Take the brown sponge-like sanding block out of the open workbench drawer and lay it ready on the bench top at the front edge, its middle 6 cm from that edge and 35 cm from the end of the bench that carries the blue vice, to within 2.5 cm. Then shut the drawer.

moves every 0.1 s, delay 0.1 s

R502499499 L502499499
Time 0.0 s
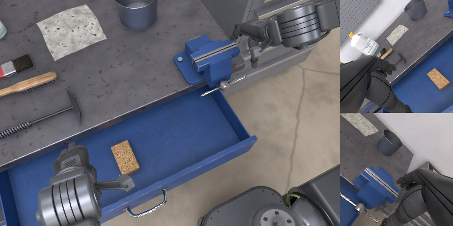C563 R547649372500600500455500589081t513490603i518589604m503589605r489590602l476588586e631600370 L459647291500600500545500411081t513510603i518411604m503410605r489410602l476412586e499623205

L501500500500501500500
L500506502499504500500
L497516506498511499500
R501500500 L495530511497519498500
L493543516497527497500
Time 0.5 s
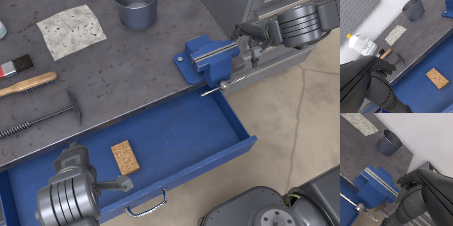C563 R547649371500600500455500589081t513490603i518589604m503589605r489590602l476588586e631600370 L458650292501600498539498408081t513510603i518411604m503410605r489410602l476412586e496625207

L493557522498534497500e472526525
L495568528499541499500
L499577532500546500500
L504583536502550502500
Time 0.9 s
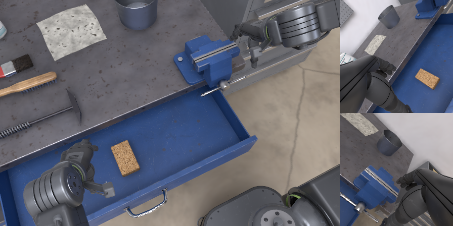C563 R546649371500600500455500589081t513490603i518589604m503589605r489590602l476588586e631600370 L455670300503600495500495400081t513510603i518411604m503410605r489410602l476412586e486633216

L509585537505551503500
L514584536507550505500
L517578533509547506500e479530548
Re498498500 L518570528509543507500e484523546
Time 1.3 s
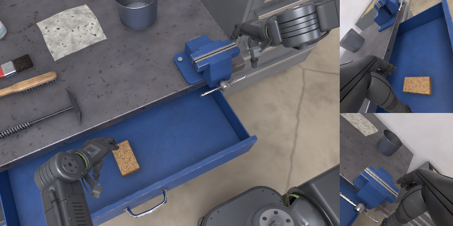C563 R546649372500600500455500589081t513490603i518589604m503589605r489590602l476588586e632600370 L458698312498600500445499416081t513510603i518411604m503410605r489410602l476412586e477644232

L517560523509538507500
L514547518508532507500
L511534513506524505500e494509528
L508521507504515503500
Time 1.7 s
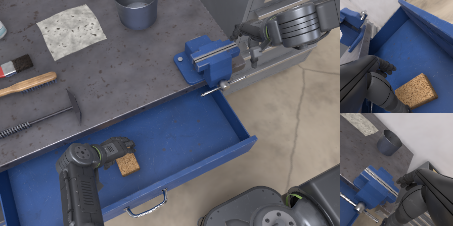C563 R547649372500600500455500589081t513490603i518589604m503589605r489590602l476588586e632600370 L462716320494599510418501443081t513510603i518411604m503410605r489410602l476412586e474649242

L504509504
hold
L501500500500501501500
L501499499
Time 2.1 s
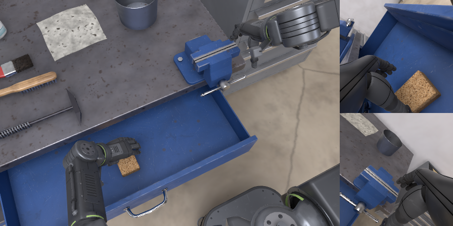C563 R547649372500600500455500589081t513490603i518589604m503589605r489590602l476588586e632600370 L463721322493599514411501455081t513510603i518411604m503410605r489410602l476412586e474650246

hold
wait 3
L502498499
hold
L502498499
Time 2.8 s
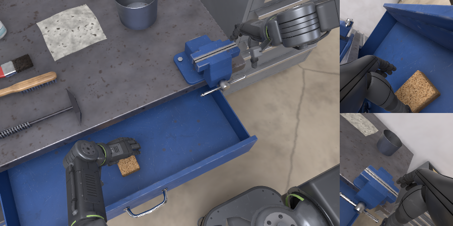C563 R547649372500600500455500589081t513490603i518589604m503589605r489590602l476588586e632600370 L463721322493599514411500455081t513510603i518411604m503410605r489410602l476412586e474650246

hold
hold
L502510501
L501521503
L500531504
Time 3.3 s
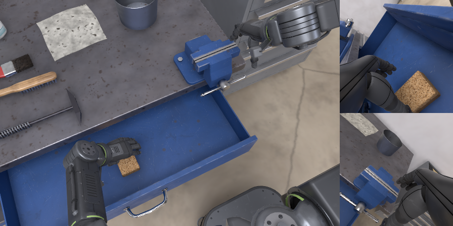C563 R547649371500600500455500589081t513490603i518589604m503589605r489590602l476588586e632600370 L464723322493599514411500455081t513510603i518411604m503410605r489410602l476412586e474651247

L499535505
L499532504
L500525504
L501514502
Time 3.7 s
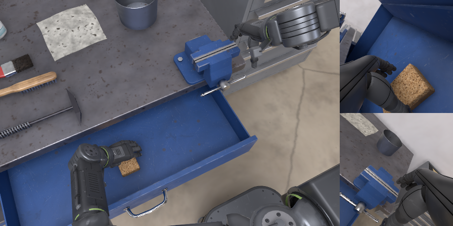C563 R546649372500600500455500589081t513490603i518589604m503589605r489590602l476588586e632600370 L463734324493599514411500455081t513510603i518411604m503410605r489410602l476412586e473655252

hold
hold
hold
Lt500498501i500502501m500503500r500503500l500502501
Lt500496501i500505501m500505500r500505500l500503502
